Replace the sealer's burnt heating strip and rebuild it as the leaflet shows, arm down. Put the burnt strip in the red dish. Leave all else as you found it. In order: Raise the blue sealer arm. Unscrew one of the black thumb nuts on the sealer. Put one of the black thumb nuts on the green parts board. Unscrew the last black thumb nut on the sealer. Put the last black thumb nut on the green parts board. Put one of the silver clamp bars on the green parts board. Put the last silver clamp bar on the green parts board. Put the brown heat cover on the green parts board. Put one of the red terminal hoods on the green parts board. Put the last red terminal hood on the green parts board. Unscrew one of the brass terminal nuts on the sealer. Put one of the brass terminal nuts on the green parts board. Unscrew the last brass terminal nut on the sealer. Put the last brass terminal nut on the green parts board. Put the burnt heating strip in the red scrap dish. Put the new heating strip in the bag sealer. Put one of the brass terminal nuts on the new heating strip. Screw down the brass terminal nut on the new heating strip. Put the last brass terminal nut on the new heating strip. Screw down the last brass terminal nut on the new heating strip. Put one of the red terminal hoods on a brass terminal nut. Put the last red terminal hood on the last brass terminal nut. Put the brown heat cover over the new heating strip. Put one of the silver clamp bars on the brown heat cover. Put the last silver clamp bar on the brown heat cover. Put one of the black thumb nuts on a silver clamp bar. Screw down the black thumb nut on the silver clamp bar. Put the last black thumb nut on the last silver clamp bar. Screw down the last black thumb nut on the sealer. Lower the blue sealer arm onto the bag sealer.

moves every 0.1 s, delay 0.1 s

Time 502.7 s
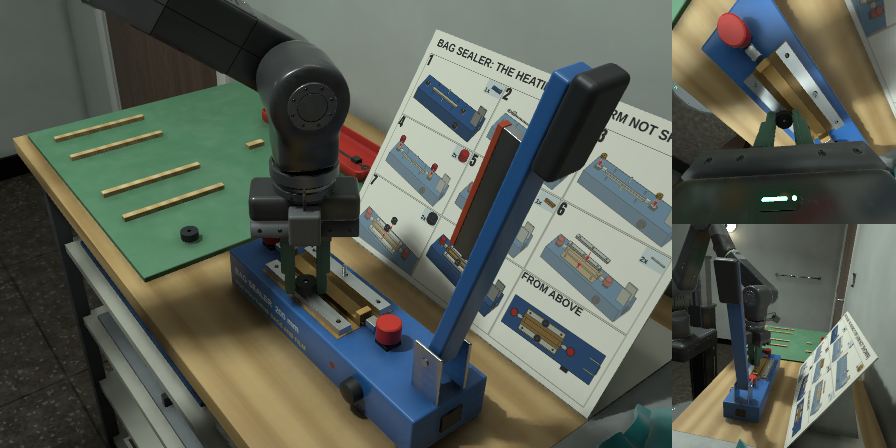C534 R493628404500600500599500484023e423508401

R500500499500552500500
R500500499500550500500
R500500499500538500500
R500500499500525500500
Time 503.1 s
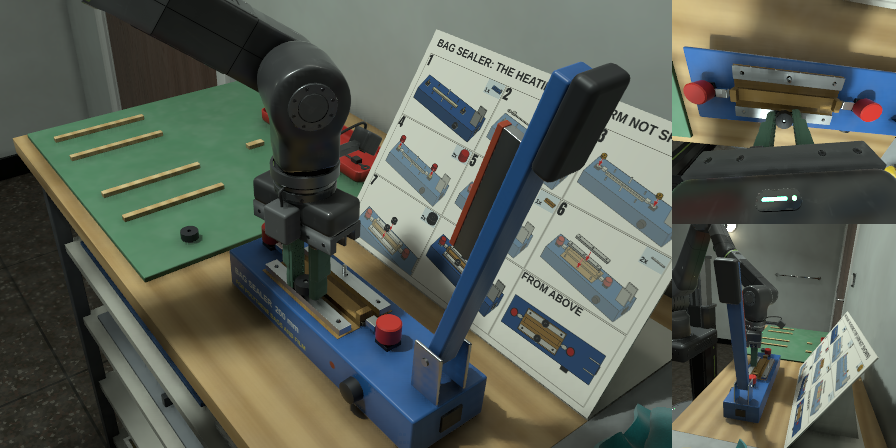C534 R493628403500600500566500425023e423508400

R500500499500514500500
R500499500500507500500
R500499500500503500500
hold
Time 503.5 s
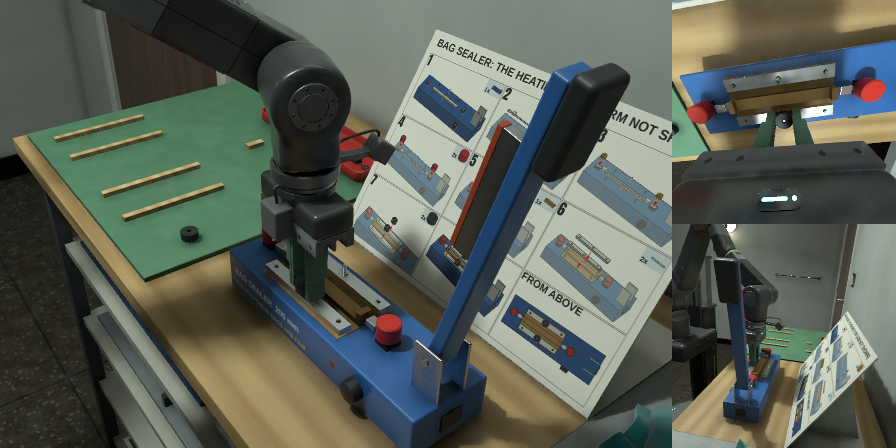C534 R493628403500600500554500416023e423508400

hold
R499500499
R498500499500500500514
R498500499500500500508
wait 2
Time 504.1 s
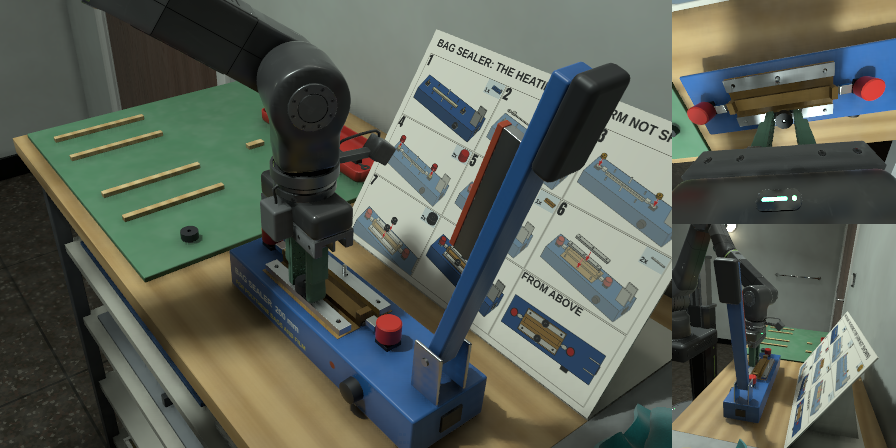C534 R493628403500600500554500416037e423508400

hold
hold
R499499500500498500500
R499499500500490500500
R499499499500479500500
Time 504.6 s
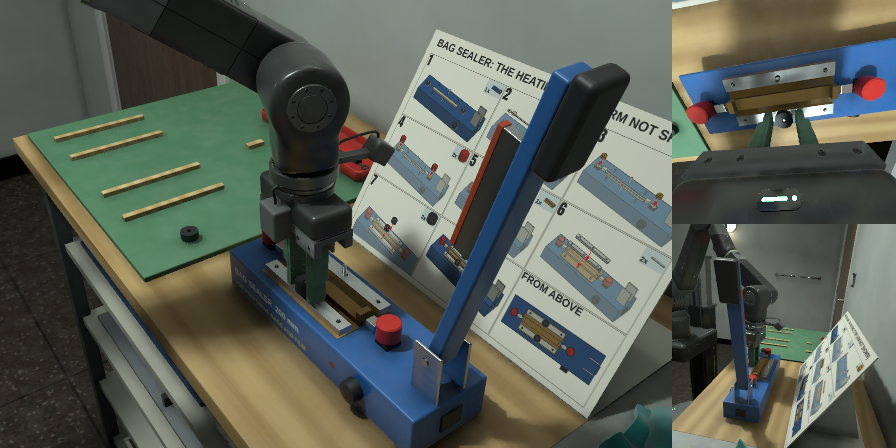C534 R493628403500600500556500417031e423508400

R500499499500465499500
R500499499500454499500
R499500500500449500500
R499500500500448500500
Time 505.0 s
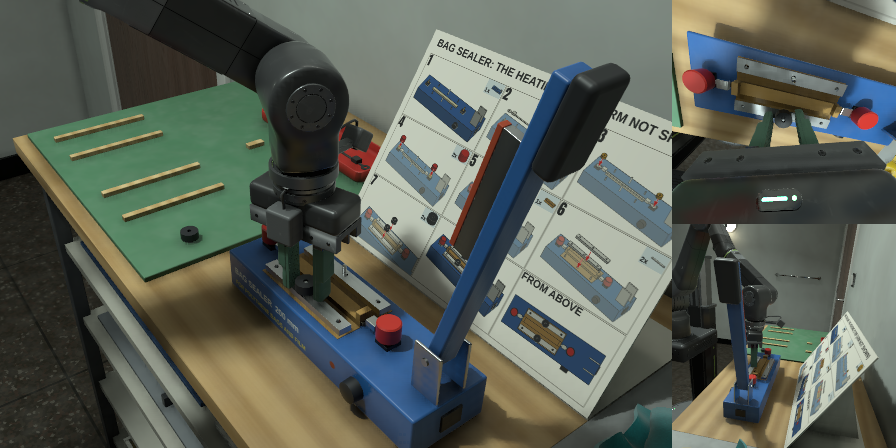C534 R493628403500600500591500459031e423508400

R499500500500448500500
R499499499500448500500
R499499499500447500500
R499499500500447500500
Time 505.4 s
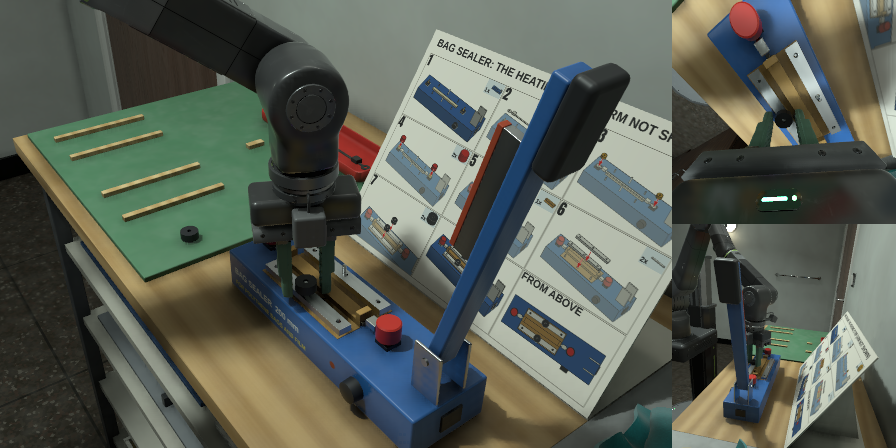C534 R493628403500600500594500535031e423508400

R499500500500448500500
R499500500500448500500
R499499499500448500500
R499499499500447500500
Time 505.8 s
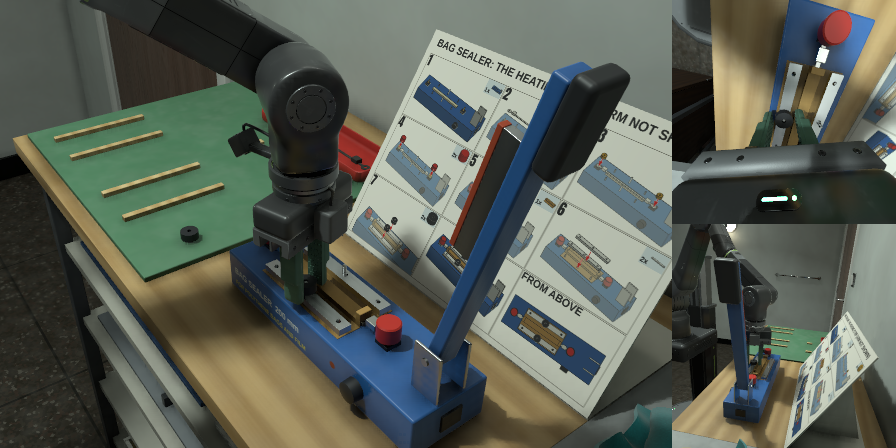C534 R493629403500600500542500591031e423508400

R499499499500447500500
R499499500500448500500
R500499500500448500500
R500500500500448500500
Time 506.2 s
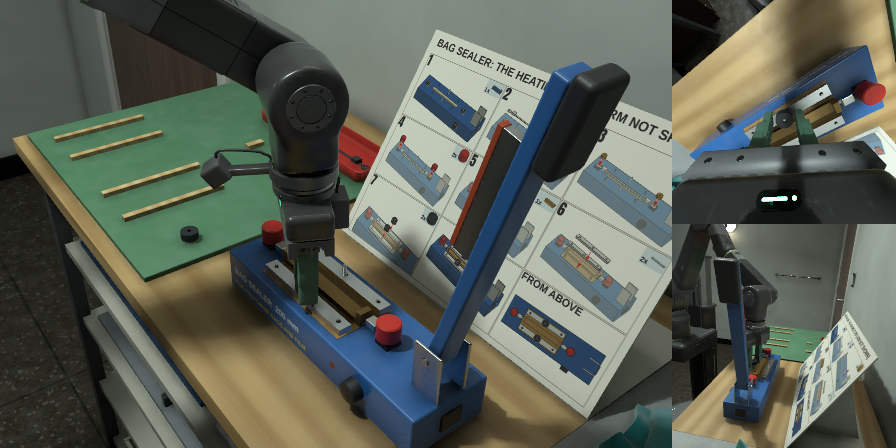C534 R493628403500600500466500594031e423508400

R499500500500448500500
R499499500500447499500
R499499499500447499500
R499500499500448500500
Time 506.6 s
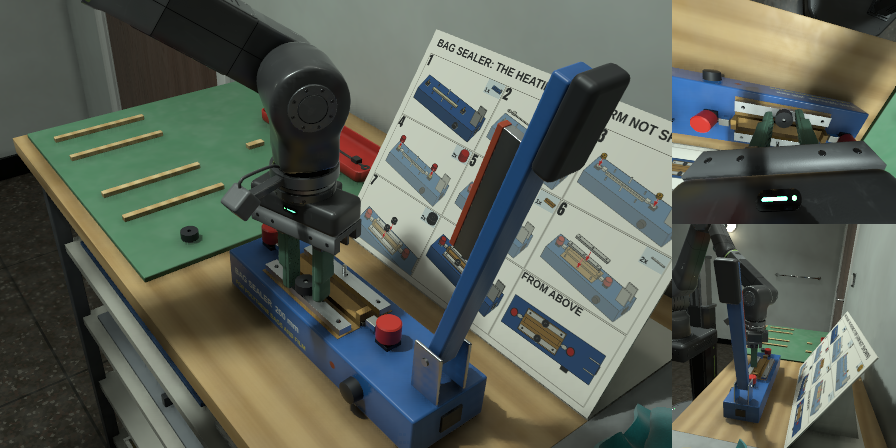C534 R493628403500600500410500543031e423508400

R499500500500448500500
R499499500500448500500
R499499500500447500500
R499500500500447500500
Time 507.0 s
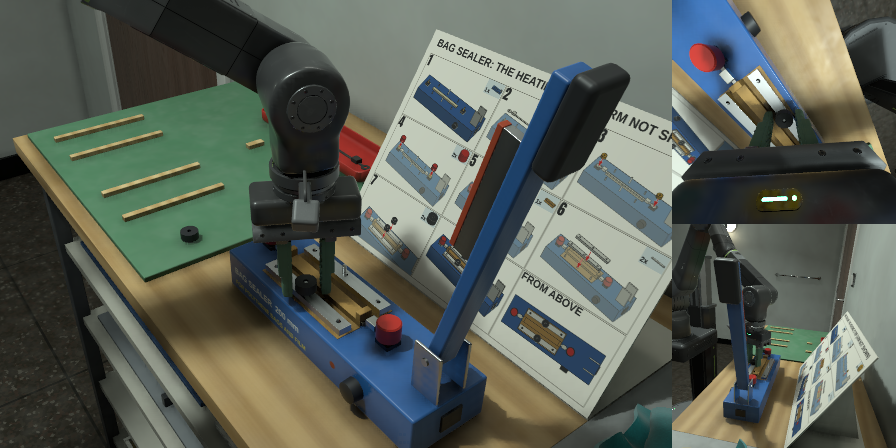C534 R493628403500600500405500468031e423508400

R499500499500448499500
R499499499500448499500
R499499499500448500500
R499500500500450500500
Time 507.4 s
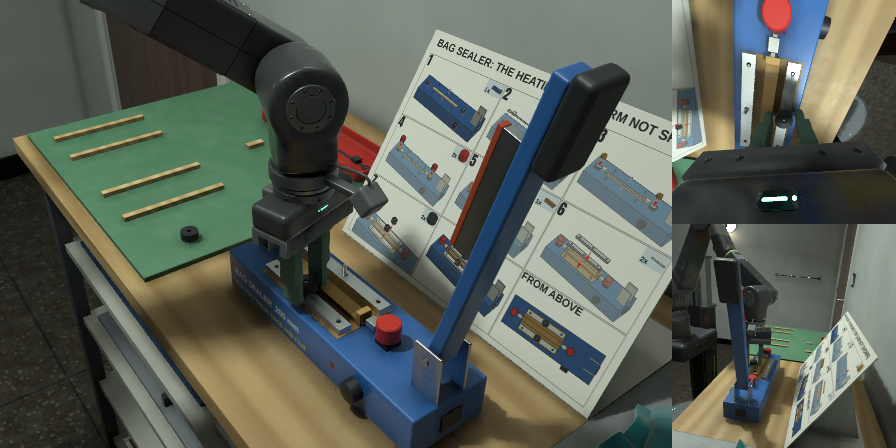C534 R493628403500600500455500411031e423508400

R499500500500461500500
R499499500500475500500
R500499499500488500500
hold
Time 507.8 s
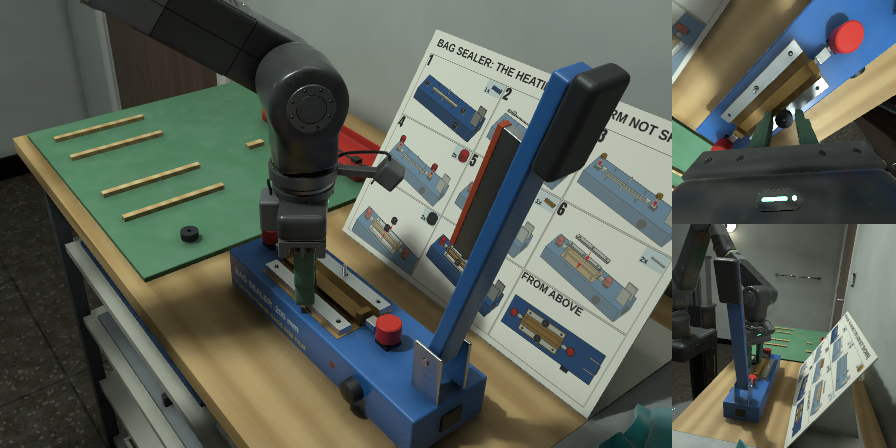C534 R493629403500600500504500400031e423508400

hold
R499499500500500500469
hold
hold
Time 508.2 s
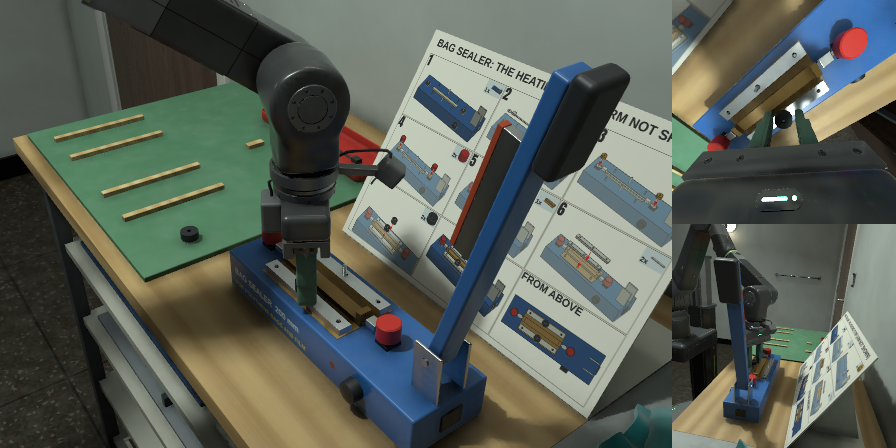C534 R493629403500600500505500400027e423508401

hold
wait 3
R499500500500502500500
R499500500500510500500
R499500500501520500500
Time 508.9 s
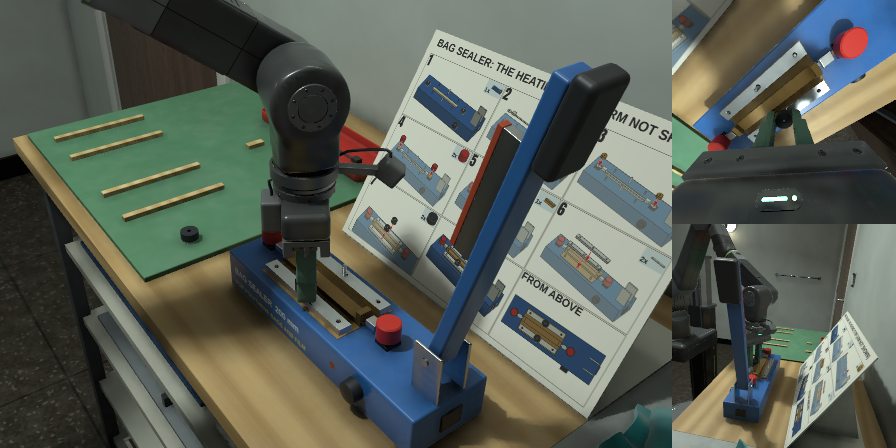C534 R493629403500600500502500400023e423508401

R499500500501534500500
R499500500500546500500
R499499500500551500500
R499499500500552500500
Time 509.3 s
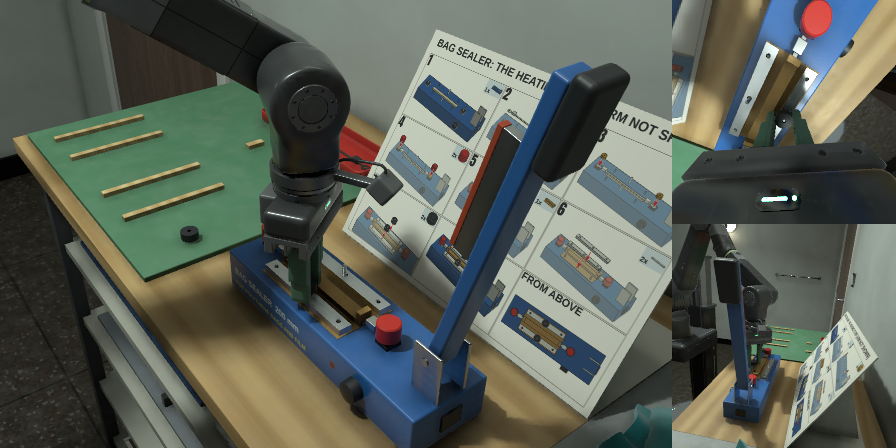C534 R493629403500600500450500414023e423508400

R499499500500552500500
R499499500500552499500
R499499500500552500500
R499499500500552500500
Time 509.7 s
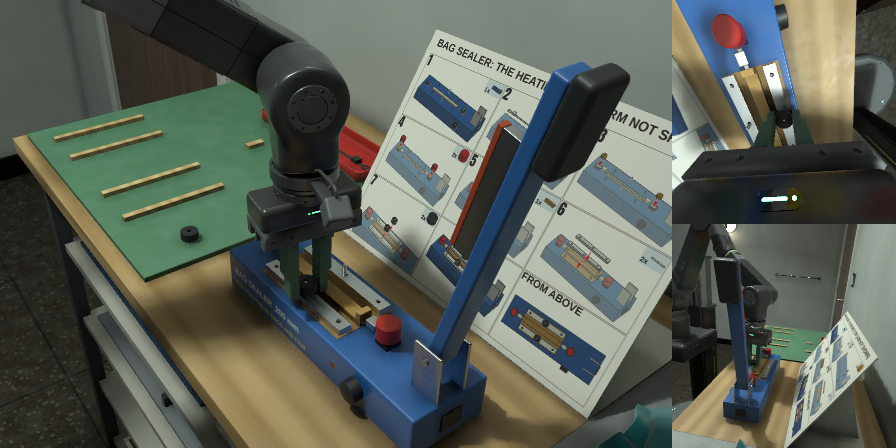C534 R493629403500600500404500473023e423508400

R499499500500552500500
R499499500500552500500
R499499500500552500500
R499499500500552500500
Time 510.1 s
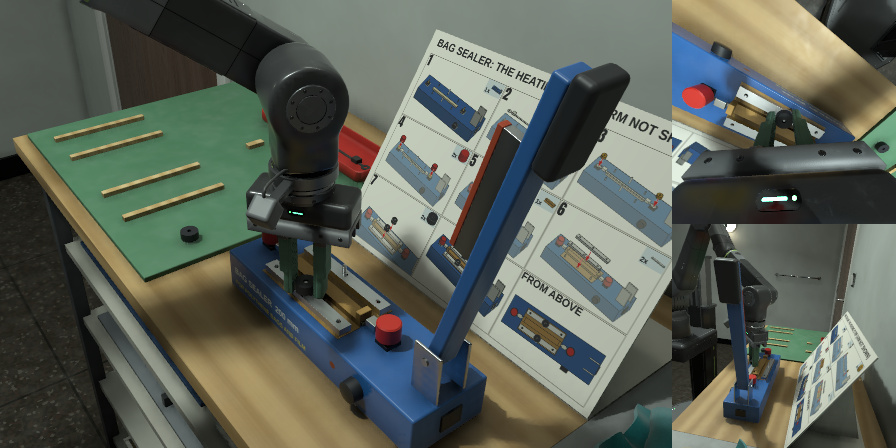C534 R493629403500600500412500548023e423508400

R499499500500552500500
R499499500500552500500
R500499500500553500500
R500499500500553500500
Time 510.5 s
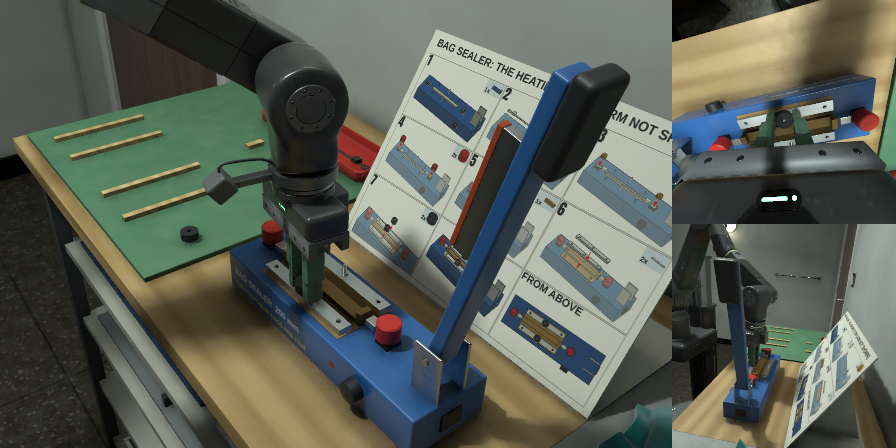C534 R493629403500600500471500596023e423508400

R500499500500552500500
R500499500500552500500
R500499500500552500500
R500499500500552500500
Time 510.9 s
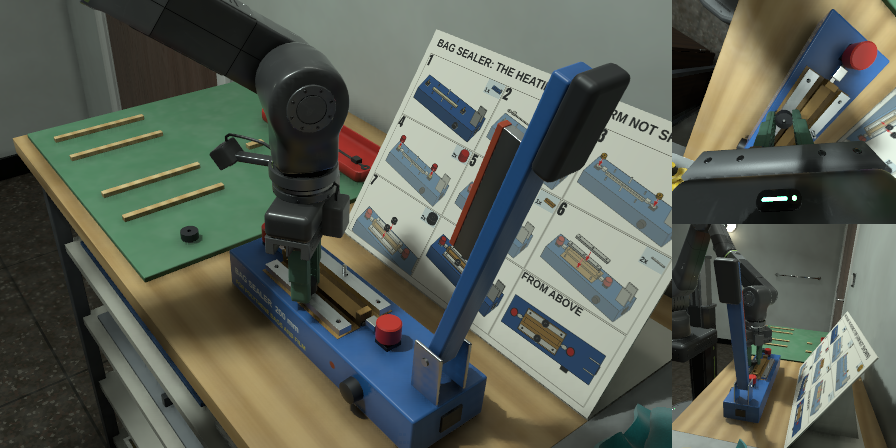C534 R493629403500600500546500589023e423508401

R500499499500552500500
R499499499500552500500
R499499499500552500500
R499499499500552500500
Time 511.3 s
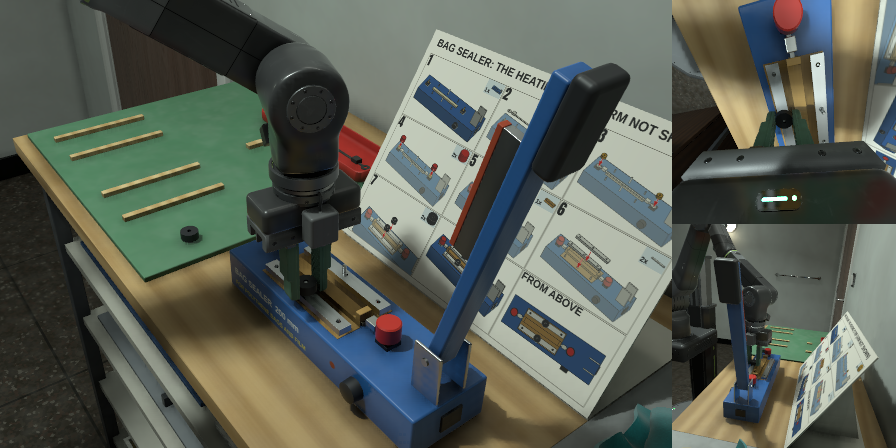C534 R493629403500600500591500541023e423508400

R499499499500552500500
R499499499500552500500
R499499499500552500500
R499499500500550500500
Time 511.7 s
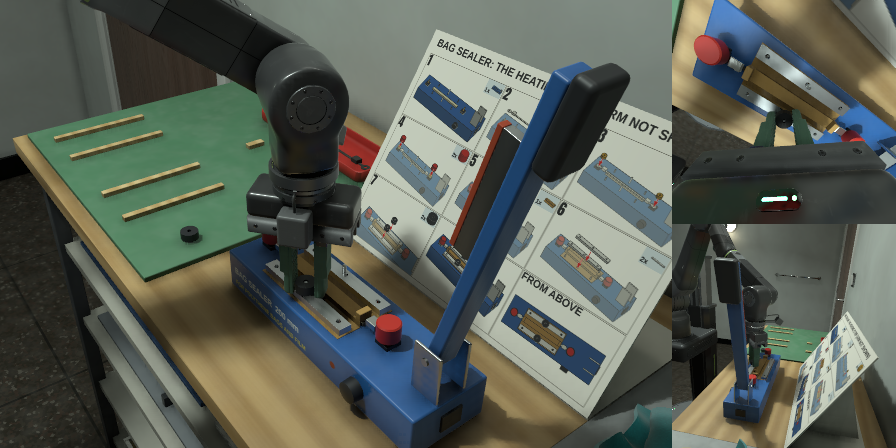C534 R493629403500600500590500457023e423508400

R499499500500539500500
R499499499500525500500
R499499499500514500500
R499499499500508500500
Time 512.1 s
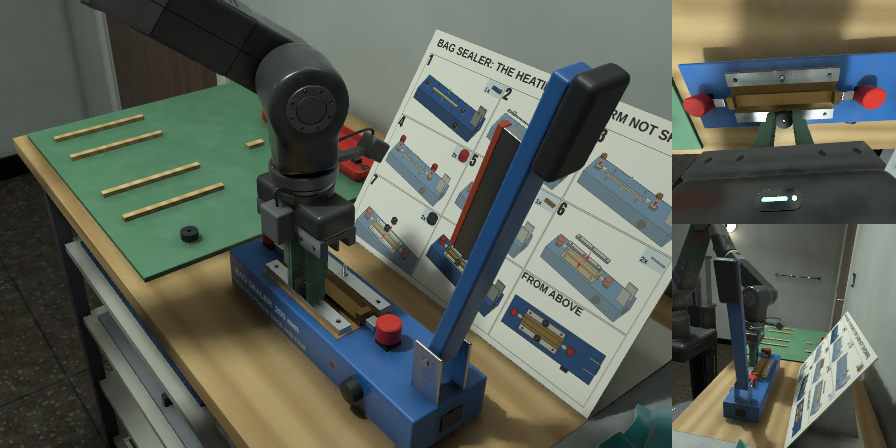C534 R493629403500600500558500419023e423508400

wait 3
R499499499500500500514
R499499499500500500508
hold
hold
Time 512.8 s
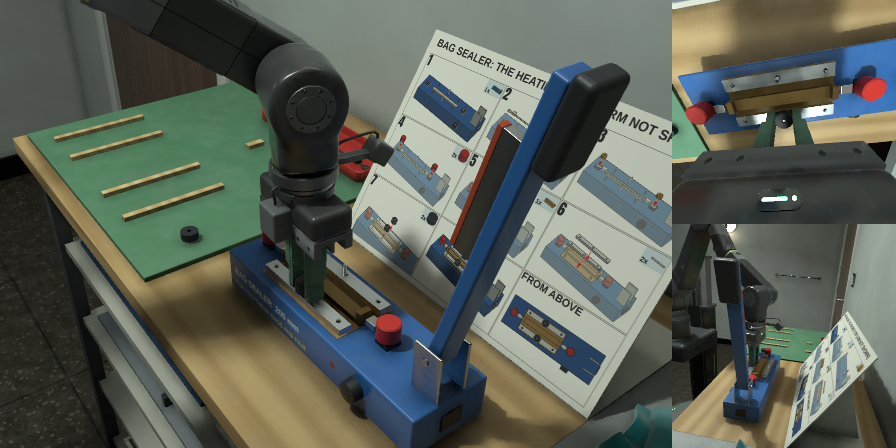C534 R493629403500600500554500416023e423508400

hold
hold
R499499500500498500500
R499499500500490500500
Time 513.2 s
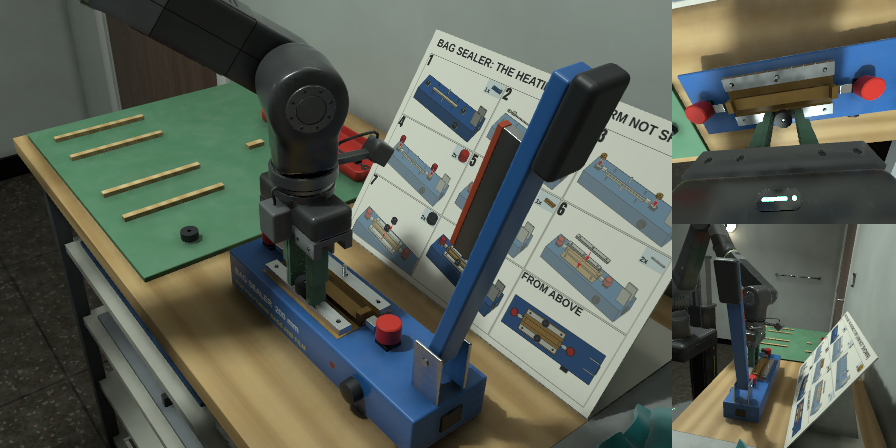C534 R493629403500600500554500416031e423508400

R499499500500480500500
R499500500500466500500
R499500500500454500500
R499499500500448500500
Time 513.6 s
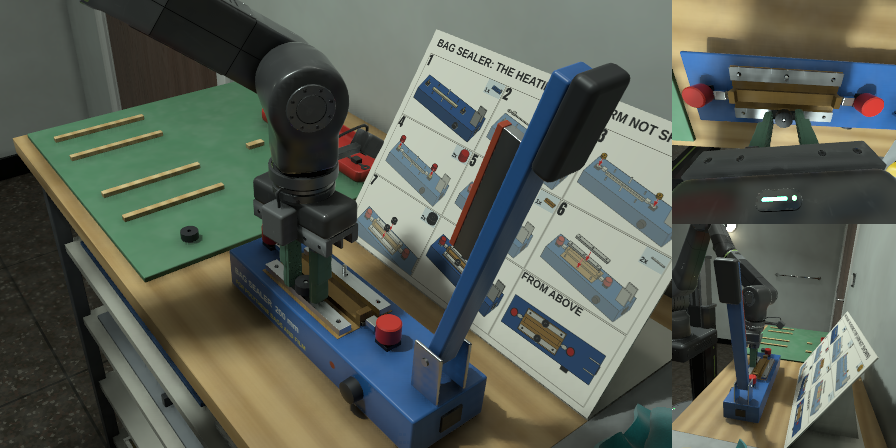C534 R493629403500600500582500443031e423508400

R499499500500447500500
R499499499500448500500
R500500499500448500500
R500500499500448500500
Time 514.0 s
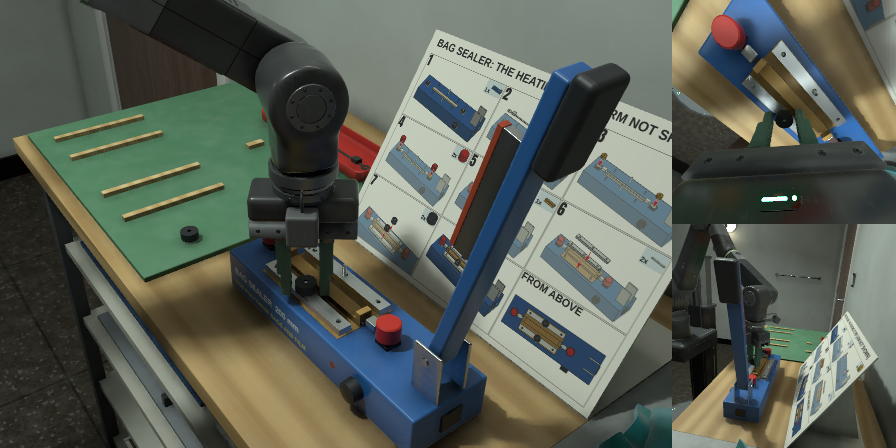C534 R493629403500600500599500516031e423508400

R499499500500448500500
R499499500500447500500
R499499500500447500500
R499500499500448500500
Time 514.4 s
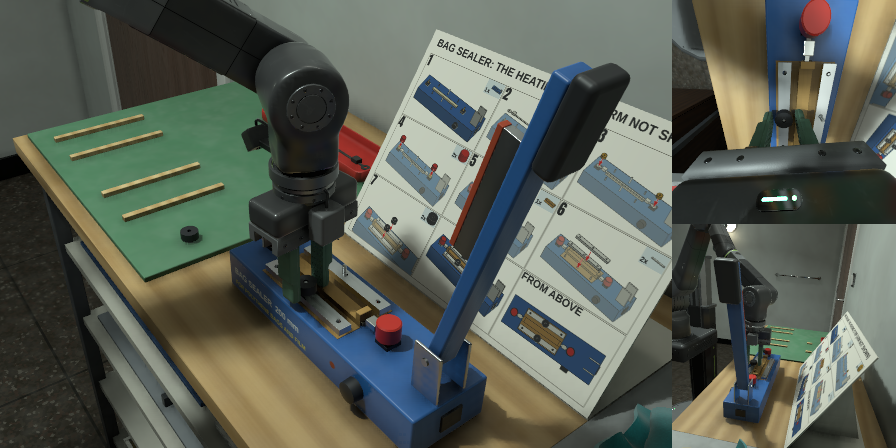C534 R493629403500600500558500581031e423508401

R499500499500448500500
R499499499500448500500
R499499500500447500500
R499499500500447500500
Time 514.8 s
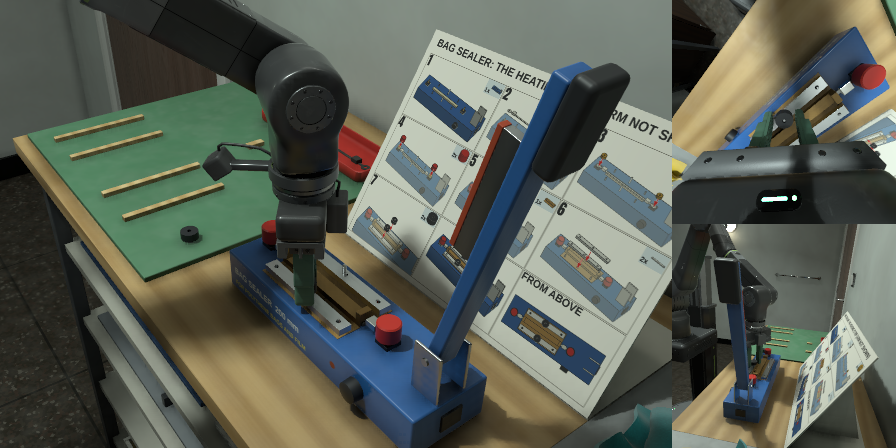C534 R493629403500600500485500599031e423508400

R499500500500448500500
R500499500500448500500
R500499499500448500500
R499499499500448500500
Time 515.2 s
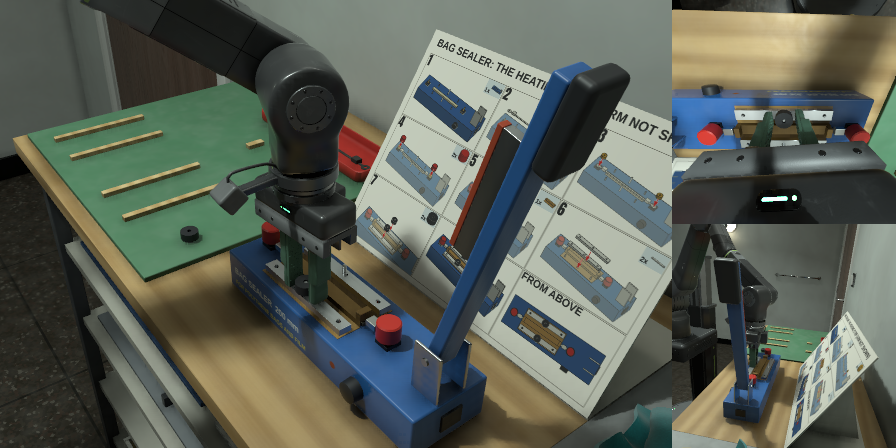C534 R493629403500600500420500560031e423508400

R499500500500447500500
R499500500500447500500
R499499500500448500500
R499499499500448499500
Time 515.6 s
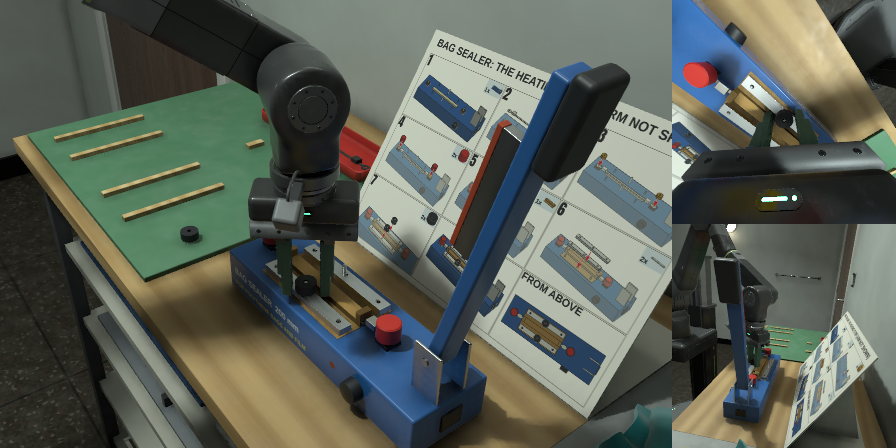C534 R493629403500600500401500486031e423509400

R499499500500447499500
R499499500500447500500
R499499500500448500500
R499500499500448500500
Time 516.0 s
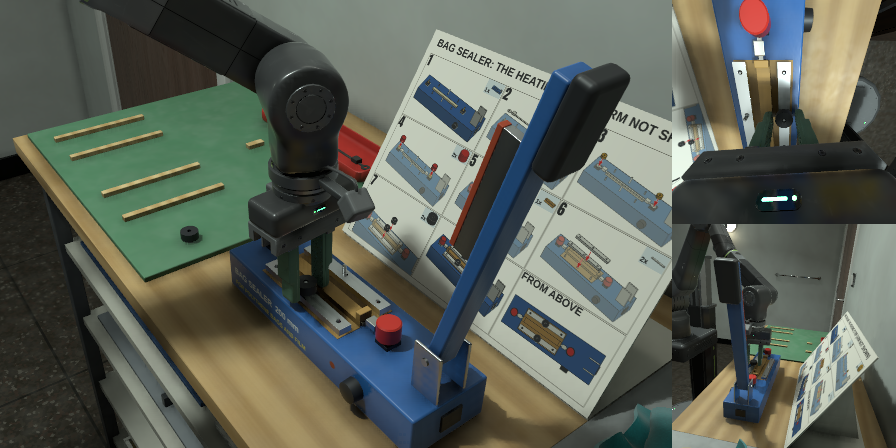C534 R493628403500600500439500421031e423508401

R499499499500450500500
R499499499500462500500
R499499500500475500500
R499500500500488500500
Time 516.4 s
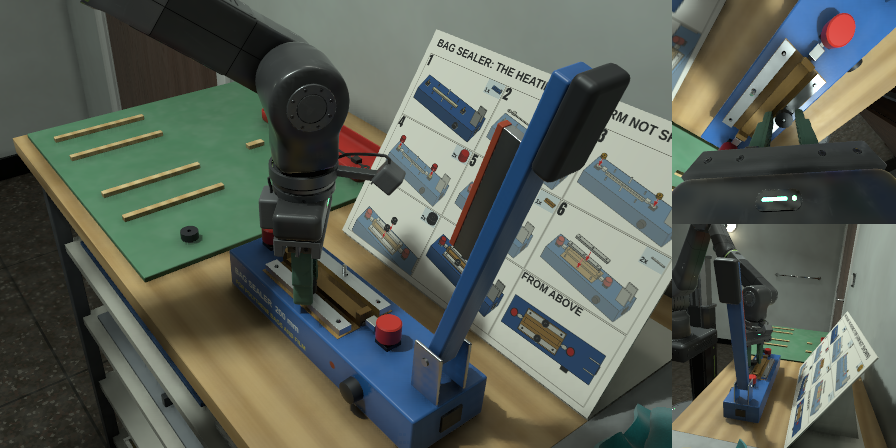C534 R493629403500600500498500400031e423508401

hold
hold
R499499499501500500469
hold
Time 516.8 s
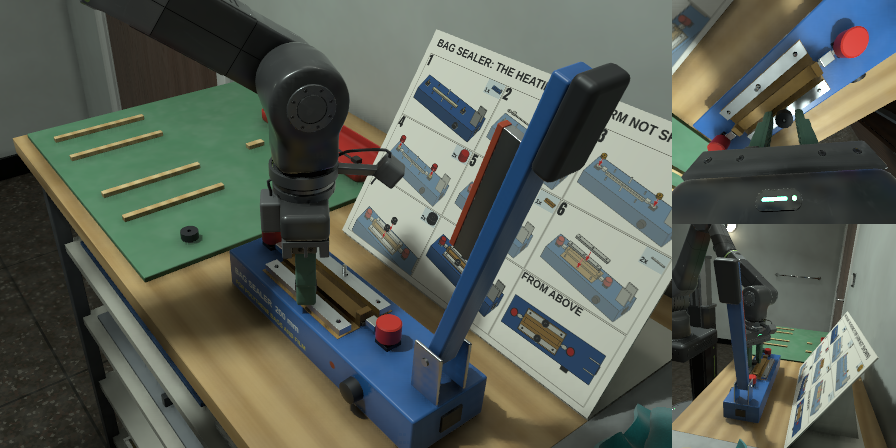C534 R493629403500600500505500400031e423508400

hold
hold
hold
hold
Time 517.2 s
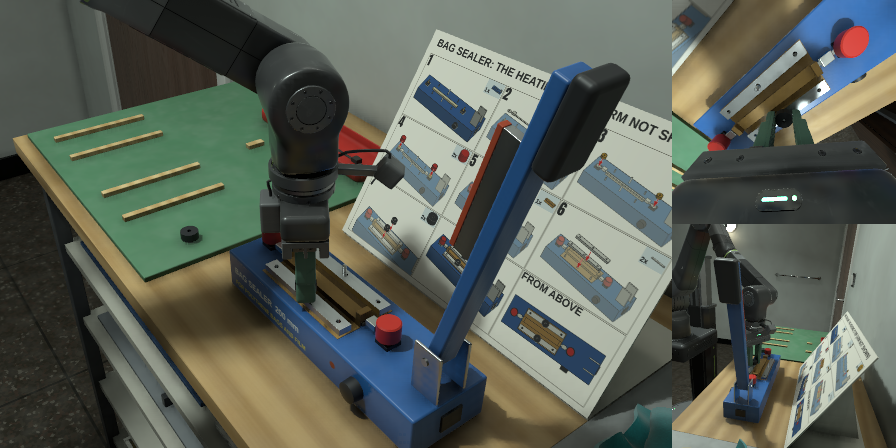C534 R493629403500600501505501400023e423508400

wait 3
R500500500499501500500
R500500500499510500500
R500500500500521500500
R500500499500534500500
R500500499500546500500
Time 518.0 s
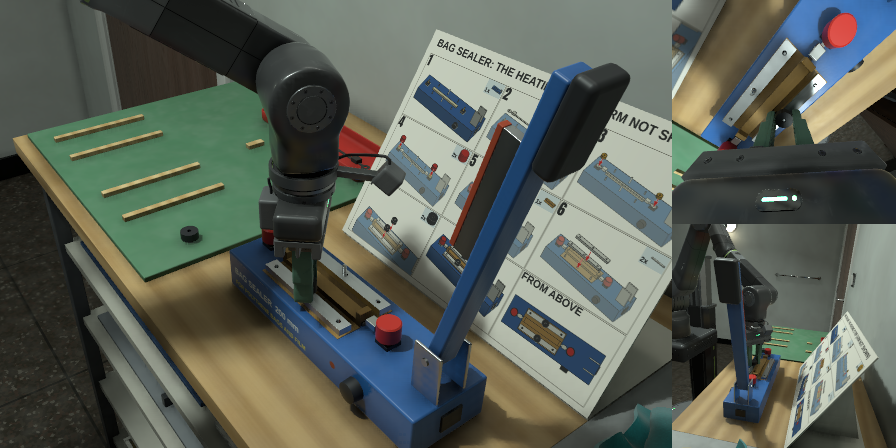C534 R493629403500600500476500403023e423508400

R500500499500552500500
R500500499500553500500
R500500499500552500500
R500500499500552500500
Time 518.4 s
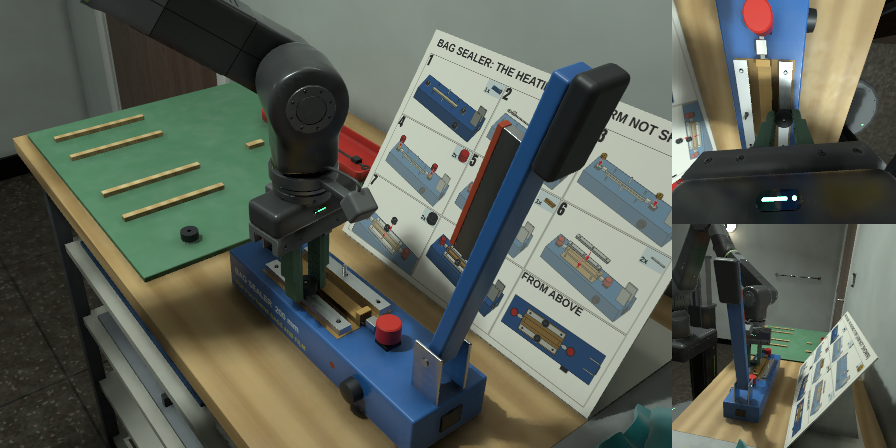C534 R493629403500600501416500446023e423508400

R500500499500553500500
R500500499500553500500
R499500499500553500500
R499500499500553500500
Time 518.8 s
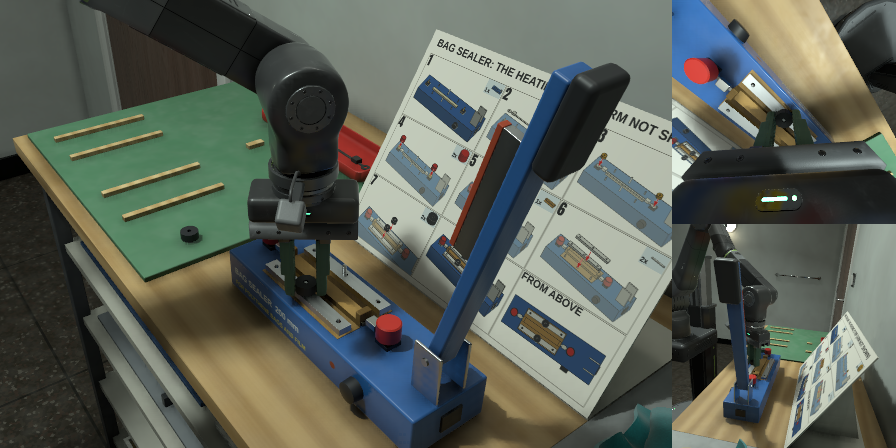C534 R493629403500600500402500521023e423508400

R499500499500552500500
R499500499500552500500
R499500499500552501500
R499500499500552501500
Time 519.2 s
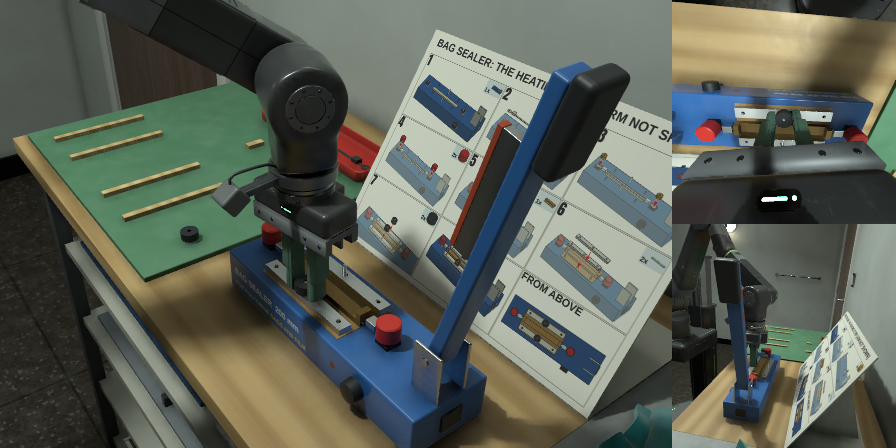C534 R493629403500600500445500583023e423508400

R499500499500552500500
R499500500500552500500
R499500500500552500500
R499500500500552500500
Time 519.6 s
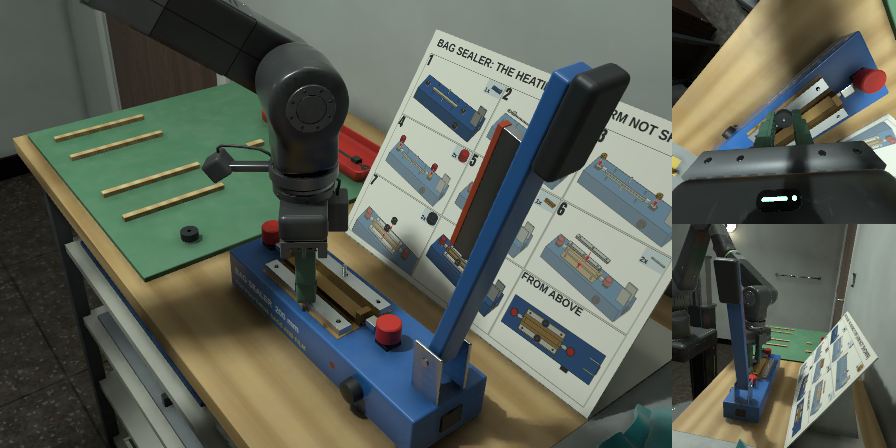C534 R493629403500600500518500598023e423508401

R499500500500552500500
R499500500501552500500
R499500500501552500500
R499500500500552500500
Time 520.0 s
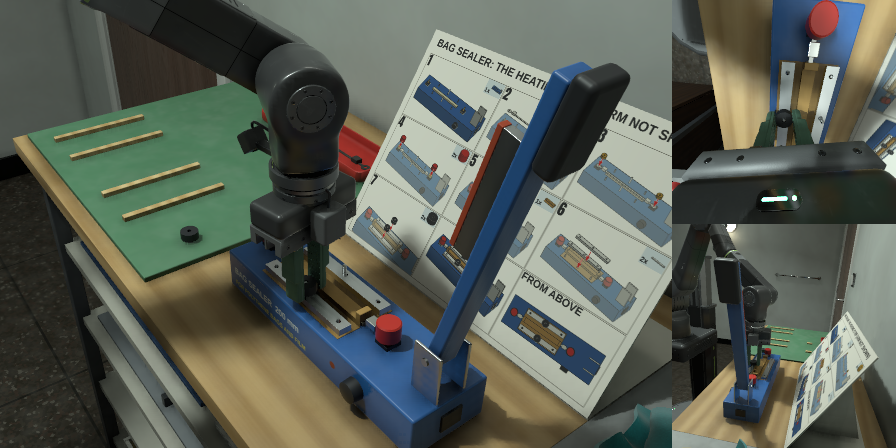C534 R493629403500600500582500558023e423508401

R499499500500553500500
R499499500501553500500
R499499500501552500500
R500499500500552500500
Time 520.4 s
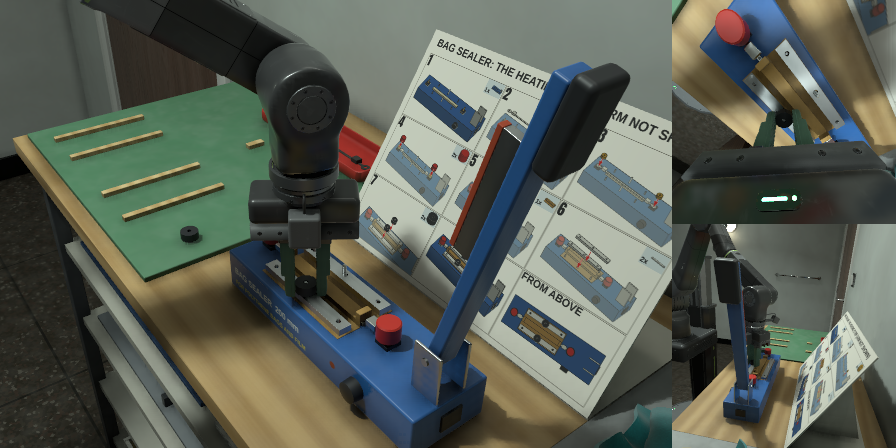C534 R493629403500600500599500484023e423508400

R500499500500552500500
R500499500500550500500
R500499500500538500500
R500499500500525500500
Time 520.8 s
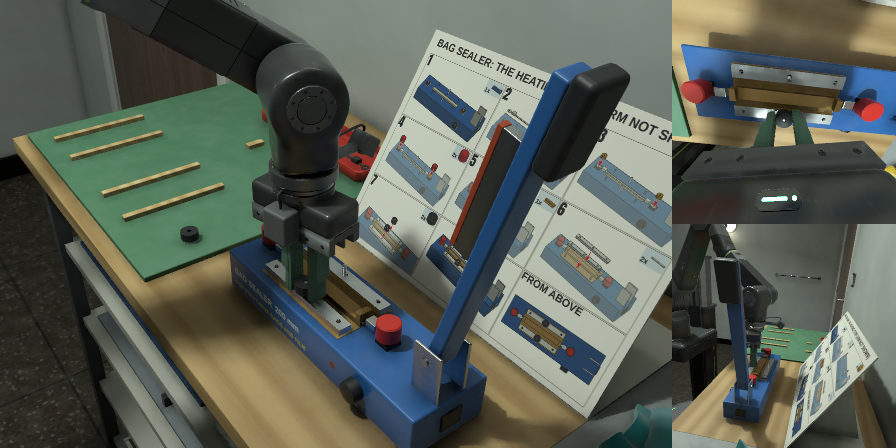C534 R493629403500600500566500425023e423508400

R500499500500514500500
R500499500500507500500
R500499500500503500500
hold
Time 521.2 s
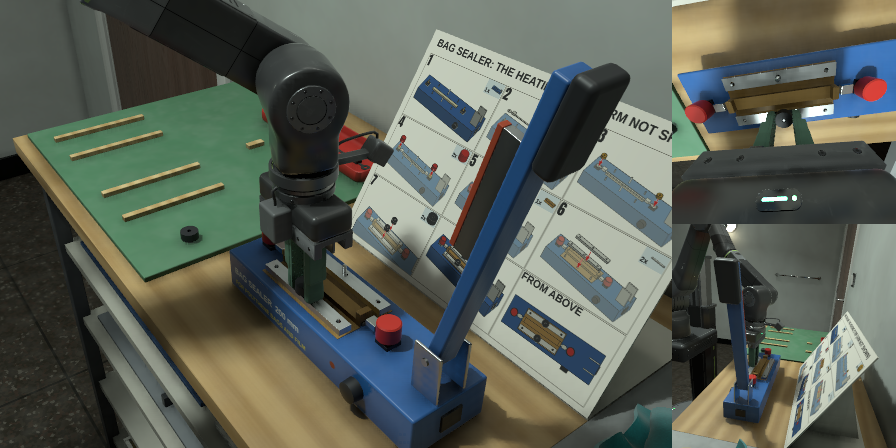C534 R493629403500600500554500416023e423508400

hold
hold
R500499500500499500515
R500499500500499500508
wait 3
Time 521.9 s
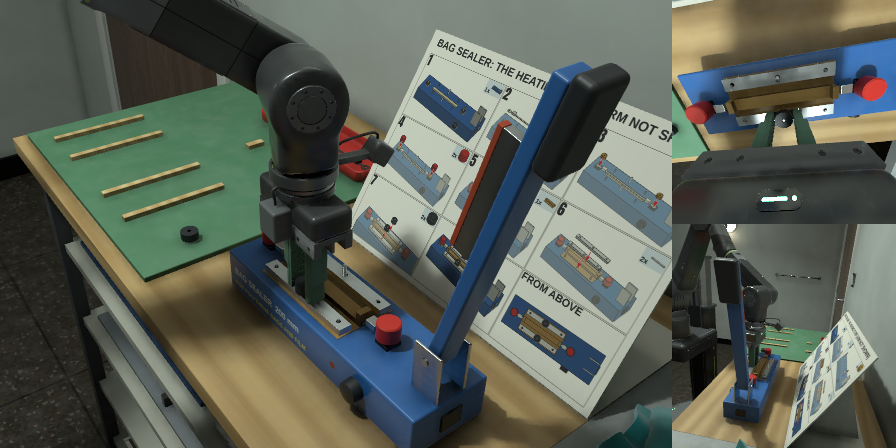C534 R493629403500600500554500416031e423509401

R499500499500500500500
R499500499500499500500
R499499499500490500500
R499499500500479500500
R499499500500465500500
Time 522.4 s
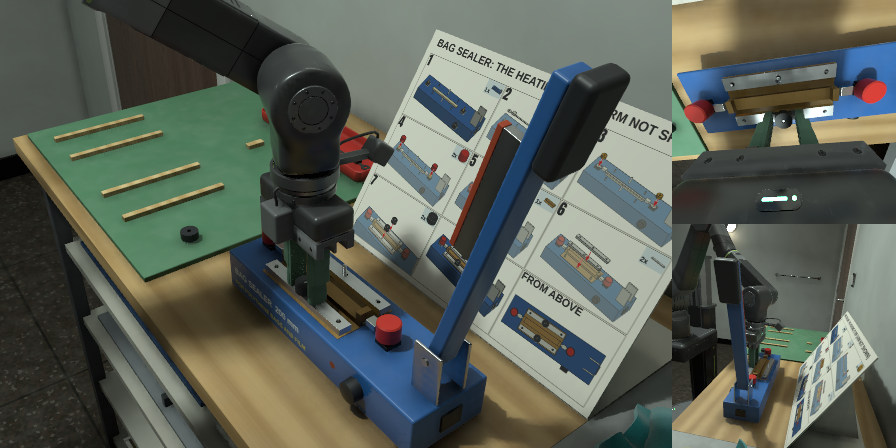C534 R493629403500600500563500422031e423509401

R499500500500454500500
R499499499501449500500
R499499499501448500500
R499499500500448499500
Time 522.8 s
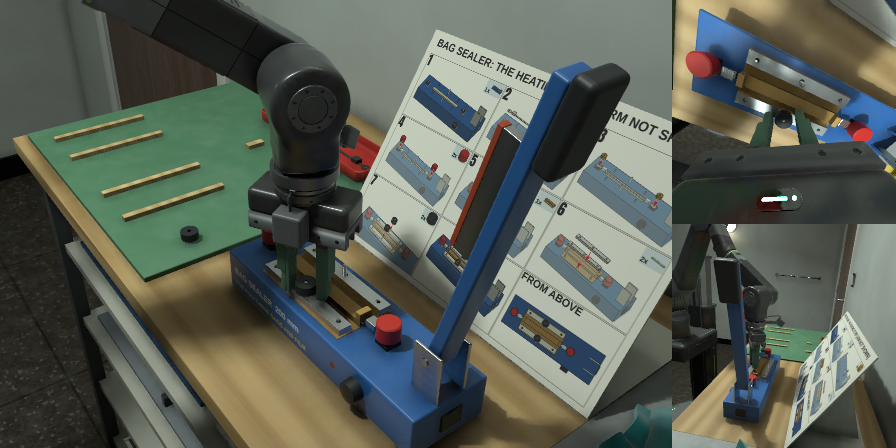C534 R493629403500600500598501478031e423508400

R499500500500447499500
R499499500500447500500
R499499499500448500500
R499500500500448500500
